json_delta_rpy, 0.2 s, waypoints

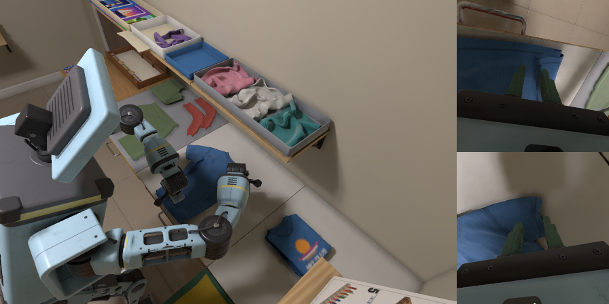R 630 -227 823, 17 3 -98, -59 -80 -13, 34. L 388 -33 812, -4 40 -92, 1 92 40, 26. Base. Camera 164 -658 1831, 44 49 -75, 77 -64 3

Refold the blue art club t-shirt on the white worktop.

{"right": {"position": {"x": -0.2, "y": -0.2, "z": 0.3}, "rotation": {"roll": 0.2, "pitch": 0.0, "yaw": 0.8}}, "left": {"position": {"x": 6.2, "y": 0.8, "z": 16.2}, "rotation": {"roll": -2.3, "pitch": -0.9, "yaw": 1.0}}, "base": {"forward": -0.3, "left": 0.0, "turn_left": 0.0}}
